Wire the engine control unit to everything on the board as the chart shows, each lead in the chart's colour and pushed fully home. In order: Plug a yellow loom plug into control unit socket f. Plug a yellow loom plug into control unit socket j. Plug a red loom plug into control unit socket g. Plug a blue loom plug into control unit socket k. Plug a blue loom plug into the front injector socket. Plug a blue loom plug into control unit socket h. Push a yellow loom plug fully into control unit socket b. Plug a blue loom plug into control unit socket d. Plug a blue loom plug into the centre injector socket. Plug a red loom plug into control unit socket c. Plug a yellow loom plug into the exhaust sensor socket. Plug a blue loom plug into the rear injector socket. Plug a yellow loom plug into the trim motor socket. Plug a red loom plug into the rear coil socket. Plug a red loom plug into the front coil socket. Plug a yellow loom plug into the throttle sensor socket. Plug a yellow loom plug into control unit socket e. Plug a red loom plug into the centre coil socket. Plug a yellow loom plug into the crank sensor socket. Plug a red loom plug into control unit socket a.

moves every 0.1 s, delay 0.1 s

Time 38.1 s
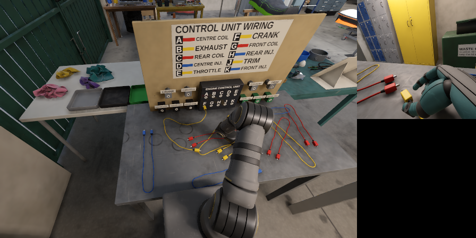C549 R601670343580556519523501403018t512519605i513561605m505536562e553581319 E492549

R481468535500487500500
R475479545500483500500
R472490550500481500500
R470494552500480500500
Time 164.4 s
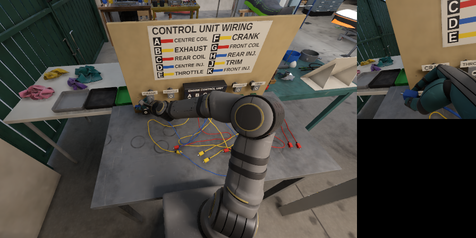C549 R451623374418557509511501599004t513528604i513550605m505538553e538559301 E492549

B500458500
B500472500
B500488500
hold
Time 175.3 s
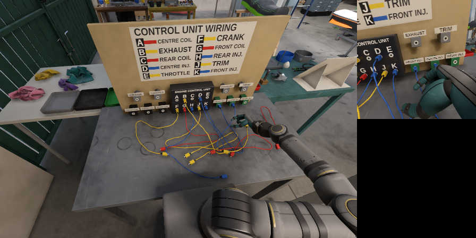C549 R569648368421560516520500598019t513517604i512562605m505537562e599604259 E492549

R488510478500477501500
R488510478500477501500
R487510478500477501500
R487510478499478501500
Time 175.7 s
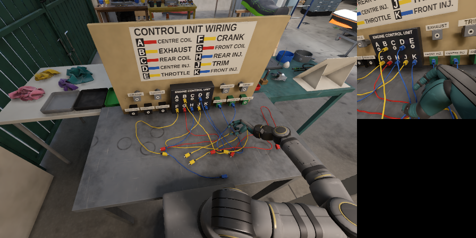C549 R565652360419559496494500600019t513517604i512562605m505537562e599609260 E492549

R487514479499479501500
R487519480499481501500
R488522486499487501500
R491522492499493501500
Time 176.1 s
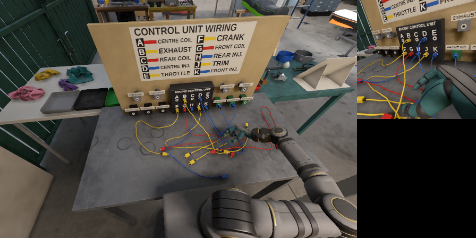C549 R561657351422557474468500595019t513517604i512562605m505537562e600613263 E492549

R494515497
hold
hold
hold
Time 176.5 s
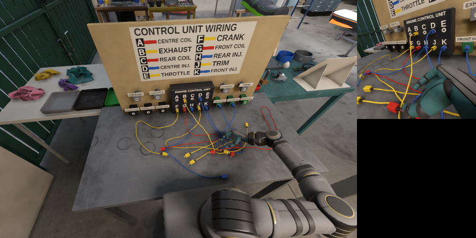C549 R558663349424556469462500593019t513517604i512562605m505537562e599616265 E492549

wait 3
R500500501
hold
hold
R492501497500502500500t500503500i500498500
R483504492500504500500t500505500i500495500
R474509487500506500500e499502479
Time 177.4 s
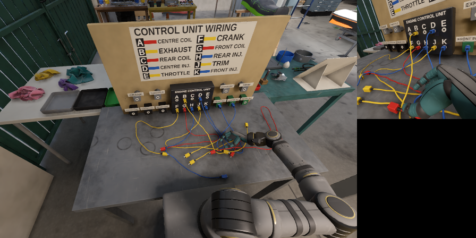C549 R556663347423556470464500593016t513520604i513560605m505537562e599615263 E492549

R470514485500507500500t500501500i500498500e498505477
R474520488500505500500t501504499i501496499
R481524493t500501500i500498500
R489524498500501500500t500504499i500495499
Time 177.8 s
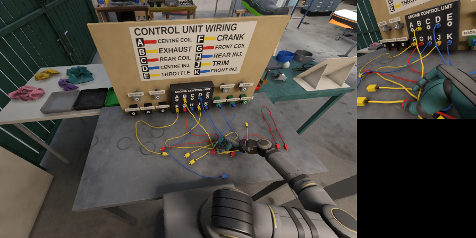C549 R547668343421557476471500596011t513523604i513556605m505537562e599616257 E492549

R494519500t501509498i501491498m500500497
R498511500t500499500i500501500m500500501
Rm500500501
Rt499495501i499505501
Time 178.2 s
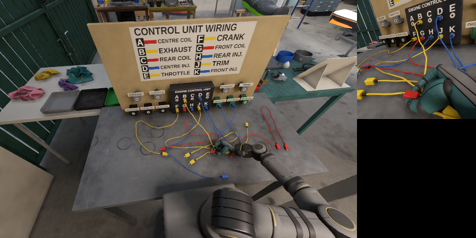C549 R545675343421556476471500596007t513526604i513552604m505537562e599620258 E492549

Rt499500501i499502501
Rt500504500i500499501
Rt500505500
Rt500505500i500498501
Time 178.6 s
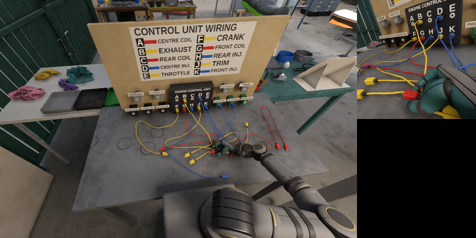C549 R545675343421556476471500596007t513525604i514552605m505537562e599620258 E492549

Rt500504500i500497500
Rt500504499i500497499
Rt501511497i501490497m500500498
Rt501517494i502484494m500500497
Rt501517494i502484494
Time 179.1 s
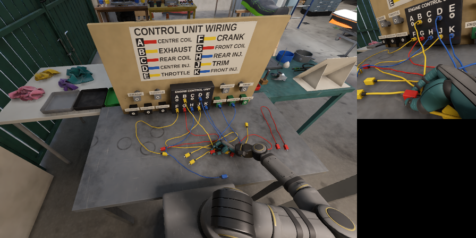C549 R545675343421557476471500596004t513528604i514551605m505537562e599620258 E492549

Ri502484494m500500497
Rm500500497
hold
Rm500500497
